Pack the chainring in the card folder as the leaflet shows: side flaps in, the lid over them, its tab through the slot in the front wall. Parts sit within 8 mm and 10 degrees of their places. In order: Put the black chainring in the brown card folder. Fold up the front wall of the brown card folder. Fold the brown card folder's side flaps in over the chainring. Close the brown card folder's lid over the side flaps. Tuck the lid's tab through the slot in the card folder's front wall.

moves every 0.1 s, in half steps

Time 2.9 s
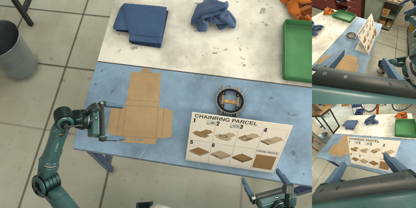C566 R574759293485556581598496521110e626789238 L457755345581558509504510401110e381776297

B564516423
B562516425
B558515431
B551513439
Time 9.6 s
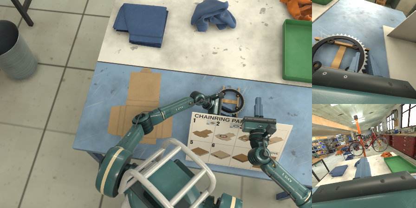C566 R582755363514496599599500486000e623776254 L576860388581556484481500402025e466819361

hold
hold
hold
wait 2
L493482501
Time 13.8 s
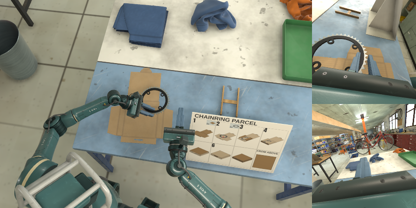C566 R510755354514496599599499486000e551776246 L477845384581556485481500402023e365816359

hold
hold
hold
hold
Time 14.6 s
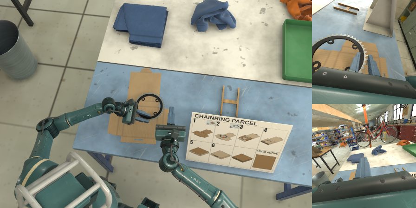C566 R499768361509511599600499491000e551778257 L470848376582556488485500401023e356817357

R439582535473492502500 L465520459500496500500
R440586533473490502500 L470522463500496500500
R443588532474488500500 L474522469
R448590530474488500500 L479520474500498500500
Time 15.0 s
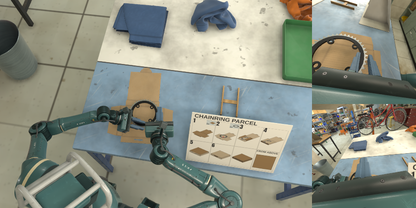C566 R487787368502529596600499499000e547782272 L464852369582556490487500401022e347819354

R452590527474488500500 L482522477500496500500
R452592525475486498500 L482522477
R458596523477484499500 L480522476500498500500
R460598522477484499500 L482520477500498500500
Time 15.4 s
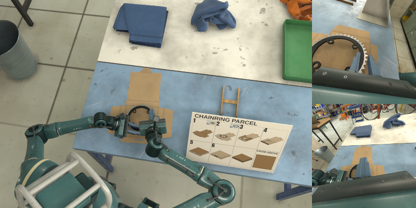C566 R478807374492546588600499509000e543786281 L460857364582556491490500401022e342821351

R461598520475482498500 L488512486
R461600520476482496500
R464600519477482497500 L500500500
R466594518479484498500
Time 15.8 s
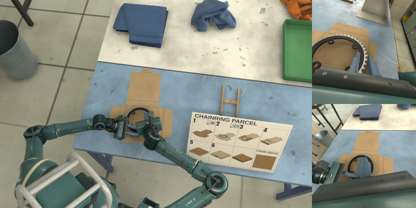C566 R470828378483561577598499522000e538791288 L459858363582556492490500400023e340821349

R480558511486490498500
R492520503
hold
hold
hold
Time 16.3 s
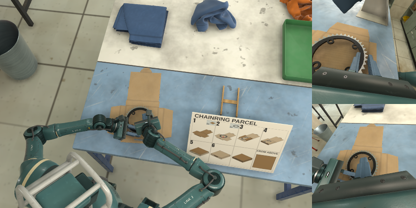C566 R468833379481564574597500525000e536792291 L459858363582556492490500400023e340821350

hold
hold
R502500501
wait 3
L503508499498498499500
L503516497496498500500
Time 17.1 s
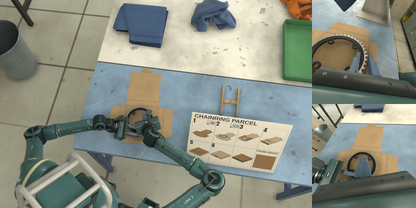C566 R468833379481564574597500525000e536792291 L459859362582556492491499400022e341821349

L503518497
L502514501
L500510500
L500508500
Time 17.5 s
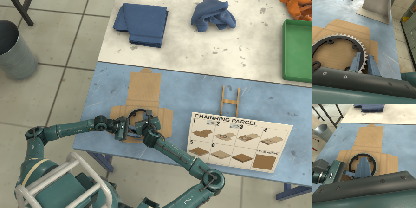C566 R468833379481564574597500525000e536792291 L459861362582556491491498400022e341823349

L498508499
R500500500 L498510499
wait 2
L500500500500500500500
hold
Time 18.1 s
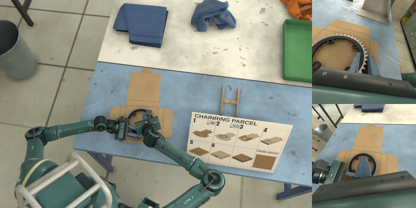C566 R468833379481564574597500525000e536792291 L459861362583555492491498400023e341823348

hold
hold
L500500500500500500514
hold
hold
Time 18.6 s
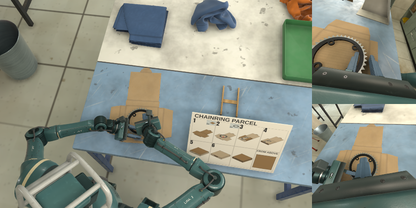C566 R468833379481564574597500525000e536792291 L459861362583555492491498400036e341823348

hold
L500498500499500502500
L498488499
L496474494496500498500
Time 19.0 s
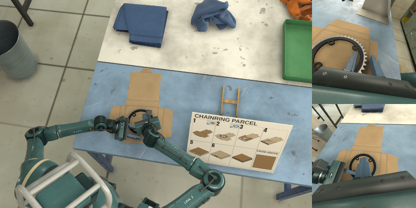C566 R468833379481564574597500525000e536792291 L459861362582556491491498400037e341822349

L490464478482500490503
L487464464470500483496
L486470461466496477500
L485472468466490477494
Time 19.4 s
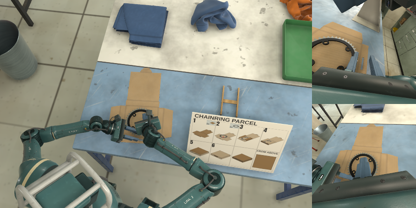C566 R468833379481564574597500525000e536792291 L457853356588545484491482402033e336823346

L485474479466486477500
L483472489464480476497
L480476500466472477500
L478480510468466482497
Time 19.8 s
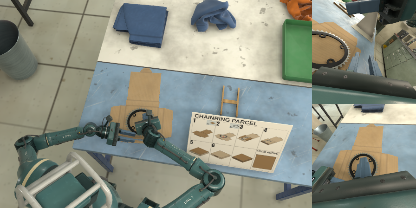C566 R468833379481564574597500525000e536792291 L453848354596526489501458409028e329826338

L478486517470462489500
L484488513473464491496e472454521
L491492505482474497500e487428555
R501502503 L490504509488480503500e499422563
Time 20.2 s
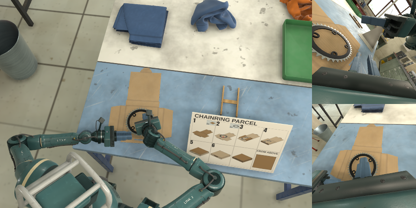C566 R468833379481564574597500525000e536792291 L450845356598519508518442421021e323817341

R500504504499500502500 L488512512492482509500e504438547
L487510510490484509500
R497502501 L490508504490484509494
R497514507497496501500 L500500485482488512500
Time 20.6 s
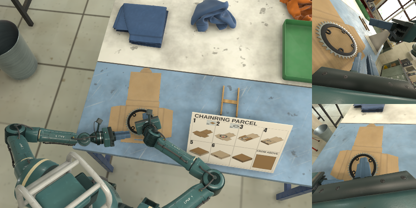C566 R468833380481564574597501525000e536792291 L447847358595526519532438428015e324807349

R494526519494494504500 L513490458469492517496
R491540531489492506500 L524478454456496516500
R488552538485490509500 L532468466450498511500
R487556540487490510500 L527478488451496514500
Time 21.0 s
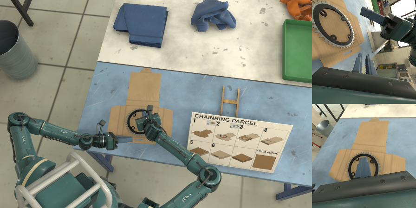C566 R466841386474569568595507530000e532793295 L451843350591540513541424449011e332795358

R491558537488492508500 L513500499456492523497
R493558527491492507500 L498518504462492529500
R494554519494494504500 L487526501464492533500
R497548512497498503500 L479528498468494534500
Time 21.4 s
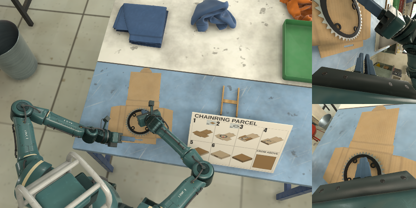C566 R465854392467572561593514535000e527796300 L452846350580559503558423475006e342780365

R498540506 L474526494471496533500
R500532500 L472522490473498532500
R500524500 L469520487473498532494
R500522500 L485532483482498523500
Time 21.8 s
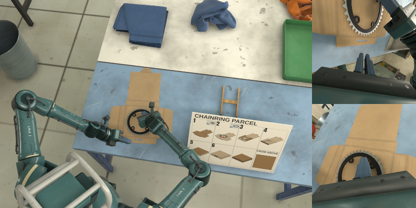C566 R464861393466572561593515535000e525800301 L445851348564576491575435491005e355759367

R500520500 L511550479
R500518500 L518548479498500504500
L510524491
hold
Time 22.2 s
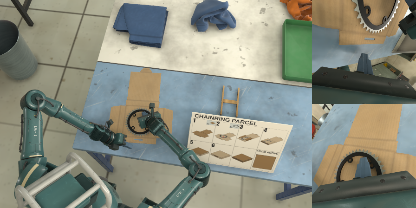C566 R464862392466571562593514535000e524801301 L447858345561579489579439493000e360765369

hold
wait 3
L500502504
hold
hold
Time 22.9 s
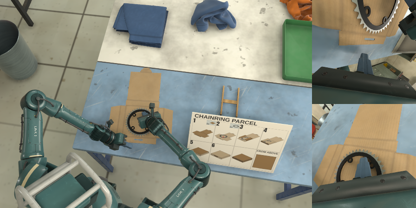C566 R464862393466571562593514535000e525801301 L447858345561579490579439493000e360765369

R500522500 L498510506
R500528500 L493520510500502500500
R500534500 L494522508
R500540500 L498518506
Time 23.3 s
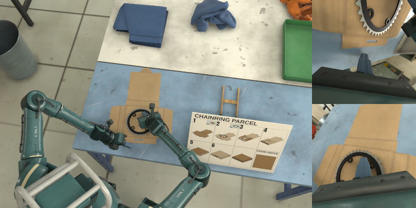C566 R464862392466570562593514535000e524801300 L447861346561579489578439492000e360767369

L500516504
L500514504
hold
hold
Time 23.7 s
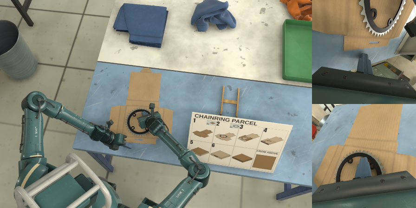C566 R464862393465569563593514535000e524801301 L446863346561579489578438492000e360769369

L502506512
L502504520
R501542492 L504504528
R502542490 L504504526
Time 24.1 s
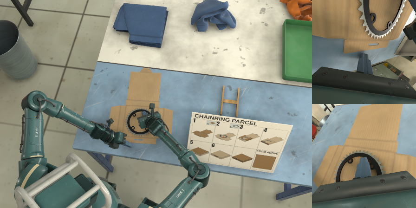C566 R464862393465569563593514535000e524802300 L446863348561579489578438492000e361767369

R501542487 L505504519
R502542486 L502504516
L503504512
hold
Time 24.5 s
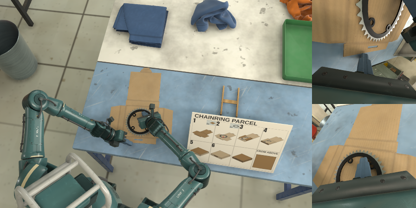C566 R464862393465569564593514535000e525802300 L447863350561579488578438492000e363765369

R501542487
hold
hold
Le491512501
L503504512e482520501
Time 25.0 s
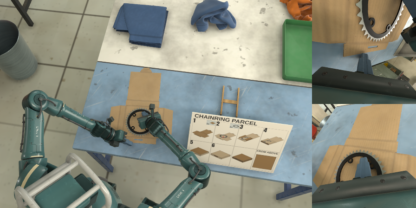C566 R464862393465568564593514535000e525802300 L447863350561579488578438492000e362765369

Le476528501
Le471528501
Le468536499
Le464544498
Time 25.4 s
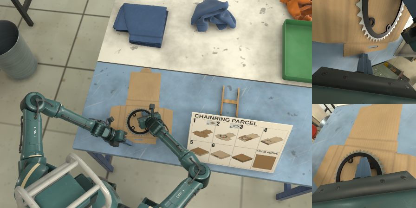C566 R464862393465569564593514535000e525802300 L447863350560579488579439492000e357771369

L503504514e460548496
Le462554493
Le459560489
Le458562487
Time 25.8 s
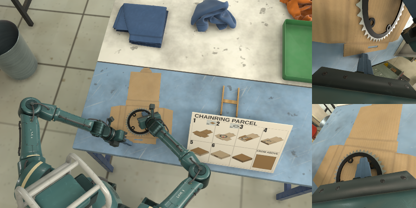C566 R464862393465569564593514535000e525802300 L447863350560579488579439492000e350781368

L503504514e466562483
Le468560482
Le472560479
L503504514e475562476
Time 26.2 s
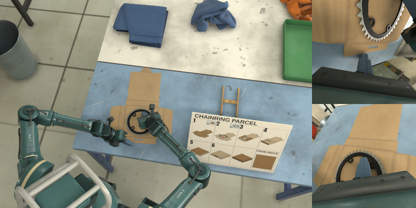C566 R464862393465569564593514535000e525802300 L447863350560579487579439492000e343793364

L502502516e482544481
L503498519
L502494520503496499500
L502492520
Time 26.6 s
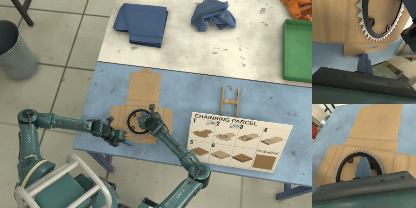C566 R464862393465569564593514535000e525802300 L447862350560579487579439493000e341798362

L502490520
L503490519
L503492519
L503492519
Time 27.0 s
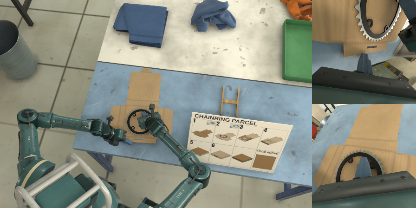C566 R464862393465569564593514535000e525802300 L447861350560579487579439493000e341798362

L503490519
R502542490 L501492509
L500494504
R503542493 L501494507
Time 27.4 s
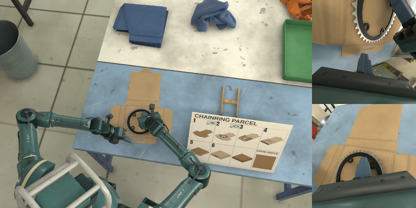C566 R464862393465569564592514535000e525802300 L447859353561579489578438493000e341797362

L503494508
R502542494 L502492510
R503542497 L502494516
L504496528
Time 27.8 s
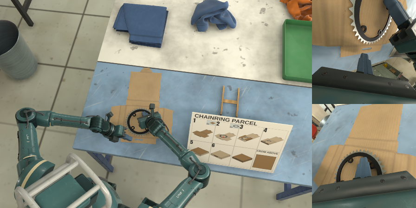C566 R464862393465569563592514535000e525802300 L447857355561579489578438493000e341796362

L504498536
R503542497 L505496539
L503498529
hold
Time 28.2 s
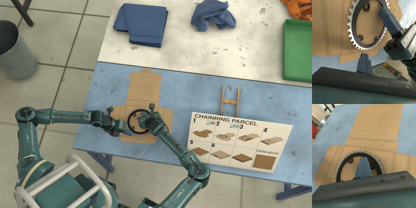C566 R464862393465569563592515535000e524802300 L448856361561579489578438493000e341795363

hold
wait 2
L500504504
L502506505
L502506505
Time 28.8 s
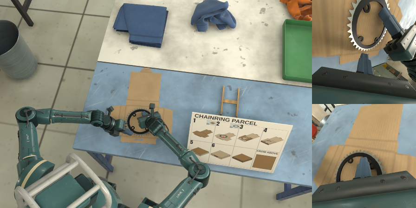C566 R464862393465569563592515535000e524802300 L448856361561579489578438493000e341795363

hold
hold
L498504475
L496506448
L495512439
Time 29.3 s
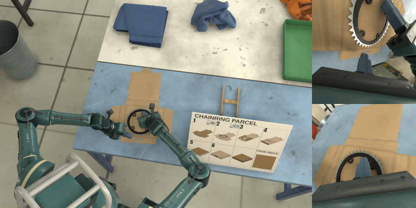C566 R464862393465569563592515535000e524802300 L447857355561579489578438493000e341795362

L496520448
L497526462
L499526478
L500524494
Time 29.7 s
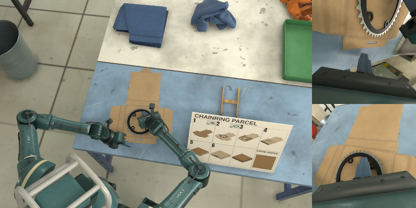C566 R464862393465569563592514535000e524802300 L446861347561579489578438493000e340799361

L500522500
L501518503
L500514504
hold
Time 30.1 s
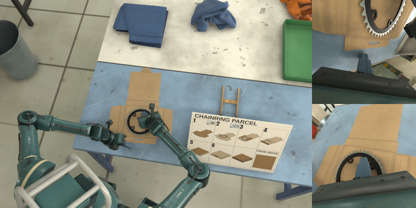C566 R464862393465569563592514535000e524802301 L446863346562578489578438493000e340800361

hold
L501510513
L502508520
R503542493 L504506528
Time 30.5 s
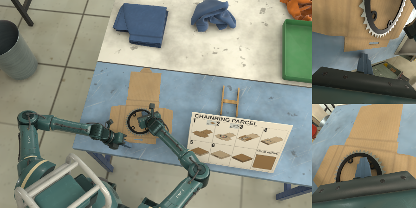C566 R464862393465569563592514535000e524802301 L446863347561578489578438493000e340800361

R502542490 L505506530
R503542488 L504506526
R502542486 L502508520
hold
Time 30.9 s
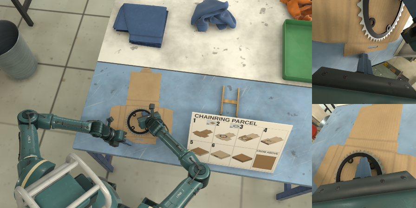C566 R464862393465569564593514535000e524802300 L447863350561578488578438493000e341799361

hold
hold
L502502516
L501498518
L503496519
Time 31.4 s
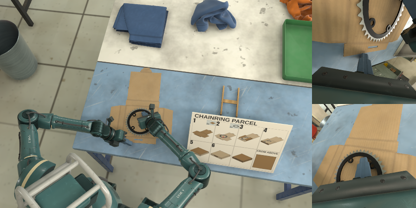C566 R464862393465568564592514535000e525802300 L447863350561578487578438493000e341799361

L503492519
L503492519
L503492519
L503494519
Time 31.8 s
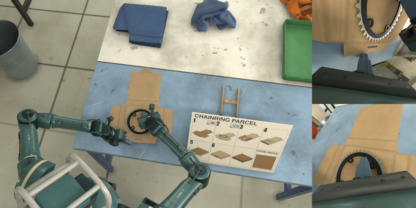C566 R464862393465568564593514535000e525802300 L447861350560579487579439493000e341798362

hold
L502498516
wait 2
L502496516
L502492516
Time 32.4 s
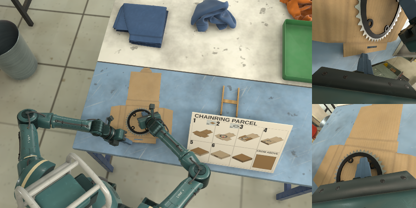C566 R464862393465568564592514535000e525802300 L447861350560579488579439493000e341798362

L501490518
R504542491 L503490519
L503490519
L502490520e498486504
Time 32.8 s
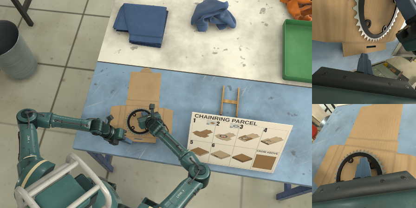C566 R464862393465569564592514535000e525802300 L447859351560579488579439493000e341797362

R503542493 L502490520
R504542495 L503490523
R503542497 L504494532
L505494544
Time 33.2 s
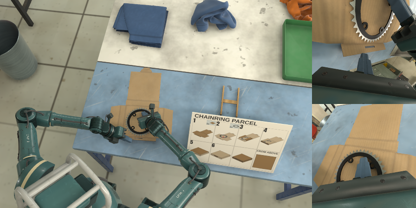C566 R464862393465569563592514535000e524802300 L447857353561579488578438493000e341795362

L507498551
L505504550
L503510534
hold
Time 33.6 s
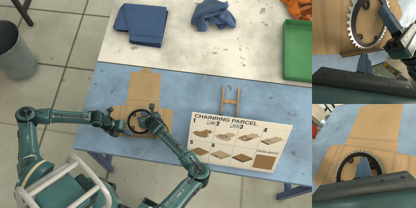C566 R464862393465569563592514535000e524802300 L448856360561578489578438493000e341794363

hold
hold
hold
L493492497501500503500
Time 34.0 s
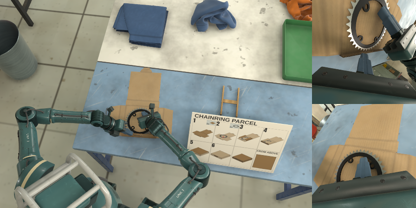C566 R464862393465569563592514535000e524802300 L448856361561578489578438493000e341794363

R503540497 L484478491503498503514
R503534497 L477474497508496506508
R503526497 L473478508514492508513
R501510498 L467486521522488514500
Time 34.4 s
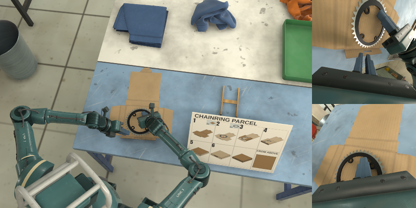C566 R464862393465570562592515535000e524801301 L442850360557582498581443491014e338791362

R501492498494500498514 L461492531529484519516
R508468497497502497507 L457494536533482520500
R522448494500506494517 L454494537534482521510
R547450481504514491500 L457496536534482521500
